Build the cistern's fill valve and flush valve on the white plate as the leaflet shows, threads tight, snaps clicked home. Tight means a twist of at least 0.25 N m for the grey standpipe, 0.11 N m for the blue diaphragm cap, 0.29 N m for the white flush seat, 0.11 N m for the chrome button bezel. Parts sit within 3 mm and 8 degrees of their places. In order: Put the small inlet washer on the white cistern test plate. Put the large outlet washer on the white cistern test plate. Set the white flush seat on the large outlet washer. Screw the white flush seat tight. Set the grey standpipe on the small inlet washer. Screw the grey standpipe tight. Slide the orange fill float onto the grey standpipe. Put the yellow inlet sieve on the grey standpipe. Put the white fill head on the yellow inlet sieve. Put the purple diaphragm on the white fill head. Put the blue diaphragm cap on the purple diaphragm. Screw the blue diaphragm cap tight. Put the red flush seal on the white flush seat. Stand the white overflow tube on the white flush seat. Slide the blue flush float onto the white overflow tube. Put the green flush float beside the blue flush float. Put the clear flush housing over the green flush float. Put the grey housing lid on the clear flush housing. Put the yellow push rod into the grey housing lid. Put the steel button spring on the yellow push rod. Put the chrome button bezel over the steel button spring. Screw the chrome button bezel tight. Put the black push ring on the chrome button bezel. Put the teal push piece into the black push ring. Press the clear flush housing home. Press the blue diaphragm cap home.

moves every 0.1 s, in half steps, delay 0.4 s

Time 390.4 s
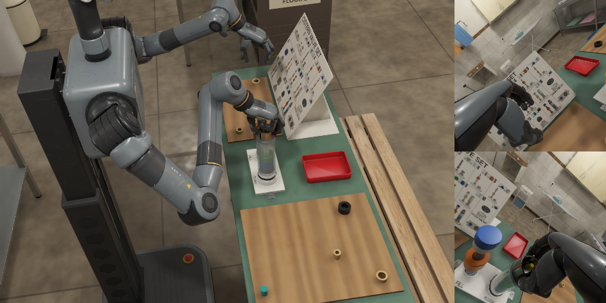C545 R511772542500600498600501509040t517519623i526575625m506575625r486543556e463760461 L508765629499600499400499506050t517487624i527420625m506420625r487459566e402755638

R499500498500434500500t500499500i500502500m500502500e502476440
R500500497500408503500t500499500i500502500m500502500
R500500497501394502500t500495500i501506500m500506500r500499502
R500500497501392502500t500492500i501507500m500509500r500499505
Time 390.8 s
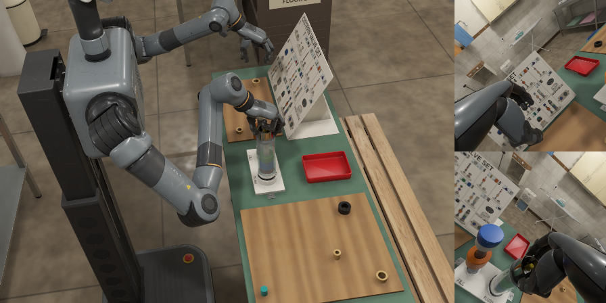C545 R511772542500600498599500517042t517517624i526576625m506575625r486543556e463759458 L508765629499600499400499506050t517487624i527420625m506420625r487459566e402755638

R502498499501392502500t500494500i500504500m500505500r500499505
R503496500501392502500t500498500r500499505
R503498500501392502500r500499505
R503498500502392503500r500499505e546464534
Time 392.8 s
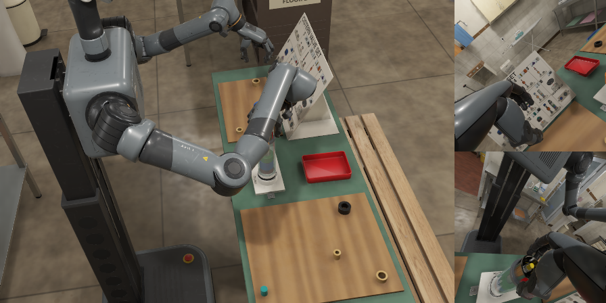C545 R510772542502600500411501545052t517512624i527581625m506581625r487540566e485732461 L508765630499600499400499506050t517487624i527420625m506420625r487459566e402755638

R500500500500516500500t503525494i499486497m500487495r500500497
R500500500500524500500t503528493i499485497m500486496
R500502500500532500500t502529492i499484496m500485495r500500497
R497506500502538499500r500500497
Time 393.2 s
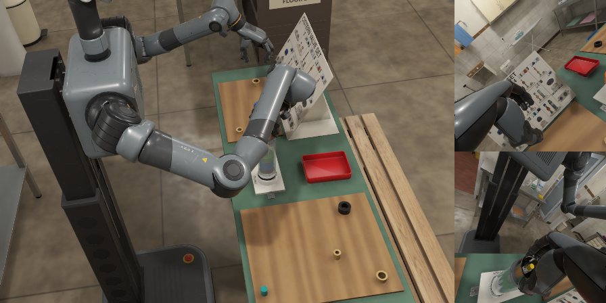C545 R510772542502600500413501549042t516517624i526576625m506575625r487540566e484733460 L508765629499600499400499506050t517487624i527420625m506420625r487459566e402755638

R497506500502560499500
R498506501500584500500t504529493i499484497m500485496r500500497
R499506498500594500500
R499504498500592500500
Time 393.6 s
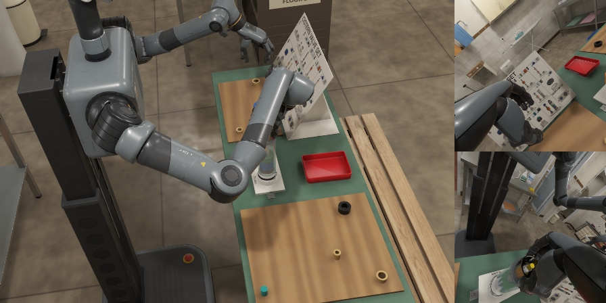C545 R510772542501600500422501562040t517518623i526575625m506574624r487540563e483734457 L508765629499600499400499506050t517487624i527420625m506420625r487459566e402755638

R500508500500572500500r500501498
R500512503502550499500
R500514500500540500500
R499518498500538500500i499485497r500501499
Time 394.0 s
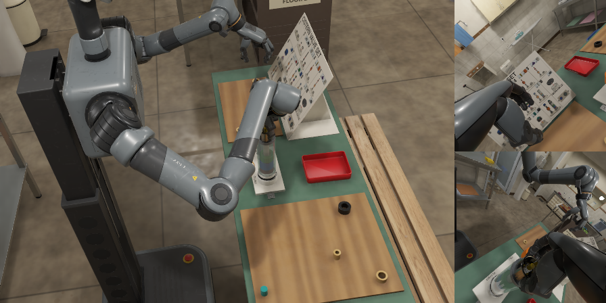C545 R510773542502600498475502597040t516518623i526574625m506574625r487540560e474740443 L508765629499600499400499506050t517487624i527420625m506420625r487459566e402755638

R500520500500538500500 L501502502
R500522500498542501500
R502524499497564502500t507530493r500501499
R502524499497590502500t506529493
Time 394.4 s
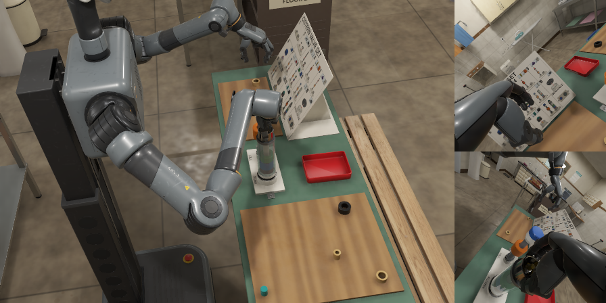C545 R510773543502600499513501599039t514517623i526574625m506573625r487541558e469743440 L508765629500600499400500506050t517487624i527420625m506420625r487459566e402755638

R500524500498602501500
R500524500498606501500 L504502499
R502524499498606501500
R502522499498598501500
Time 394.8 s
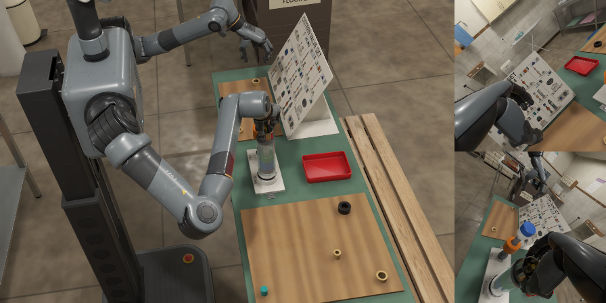C545 R511773543501600498551501586039t513517623i526574625m506574624r486542557e465749442 L507765629500600499400500506050t517487624i527420625m506420625r487459566e402755638

R502512499497564502500
R500502500
R502502499
L502498499
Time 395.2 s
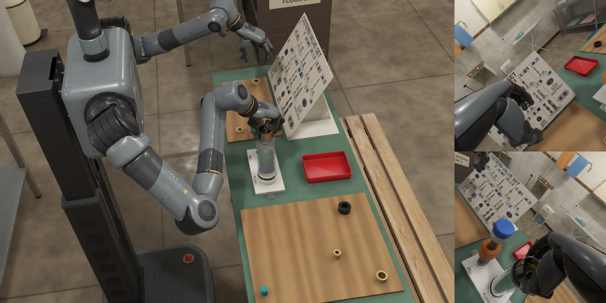C545 R511773543500600499593500536039t512518623i526573625m506574624r486543556e463757453 L507765629500600499400500506050t517487624i527420625m506420625r487459566e402755638

R499502498
hold
Rt503529492
Rt502523496i499489498m500489497
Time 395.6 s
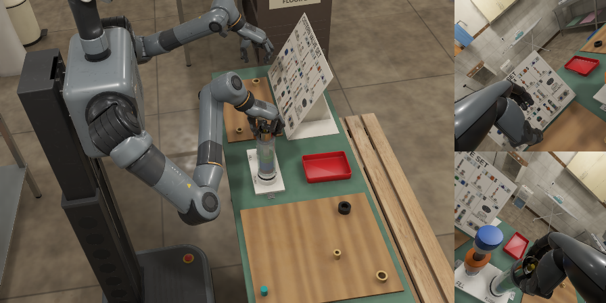C545 R511773542499600498600501509040t514517623i526574625m506574625r486543556e463760461 L508765629499600499400499506050t517487624i527420625m506420625r487459566e402755638

Rt501508499i500496499m500496499
Rt500499500i500501500m500501500
Rt500499500i500501500
Rt500498500i500502500m500502500
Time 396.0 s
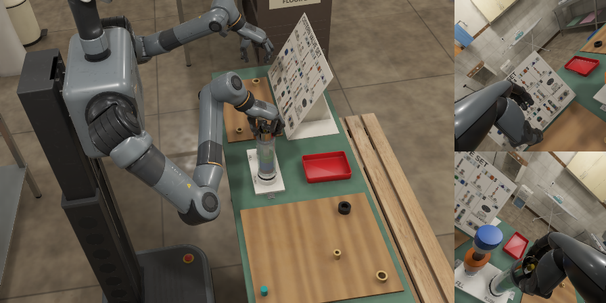C545 R511773542499600498600501509040t514517623i526574625m506574625r486543556e463760461 L508765629499600499400499506050t517487624i527420625m506420625r487459566e402755638

Rt500498500i500502500m500502500
Rt501495500i501505500m500506500r500499502
R500500500t502491500i501510500m500511500r500499505
Rt502490500i501511500m500512500r500497506
Rt501494500r500498506
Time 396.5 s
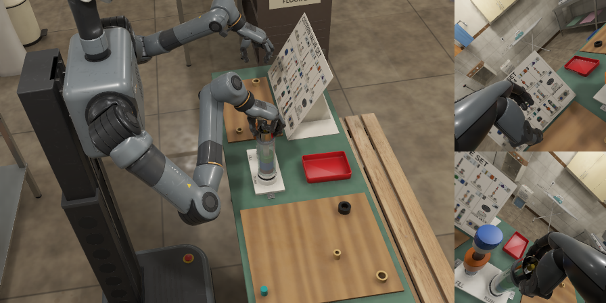C545 R511773542499600497600501509045t514515623i526576625m506576625r486543556e463760461 L508765629499600499400499506050t517487624i527420625m506420625r487459566e402755638

Rt501497500r500499505
Rm500501500r500500504
R500496500
R500476500
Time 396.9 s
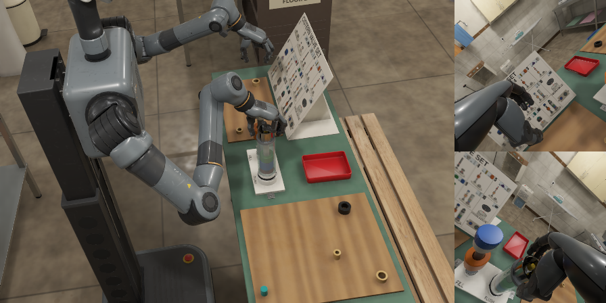C545 R511773542499600497600501509066t516505623i527588625m506588625r487540563e463760461 L508765629499600499400499506050t517487624i527420625m506420625r487459566e402755638

R503456498
R513444491500504500500
R529444482500508500500
R555472467500512500500
